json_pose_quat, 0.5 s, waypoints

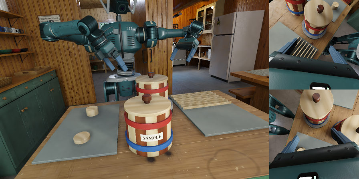R 487 -34 260, -20 46 -87, 87 49 7, 110. L 357 313 256, 26 -56 -79, -90 -43 0, 110. Base. Camera 1155 -17 372, -95 7 -32, 10 99 -8
{"right": {"position": [0.487, -0.034, 0.260], "rotation": [0.205, -0.478, -0.839, -0.156], "gripper": 0.110}, "left": {"position": [0.357, 0.313, 0.256], "rotation": [0.176, 0.799, -0.505, 0.275], "gripper": 0.110}, "base": [0.000, 0.000, 0.000]}

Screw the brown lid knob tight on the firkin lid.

{"right": {"position": [0.496, -0.065, 0.261], "rotation": [0.236, -0.574, -0.764, -0.180]}}
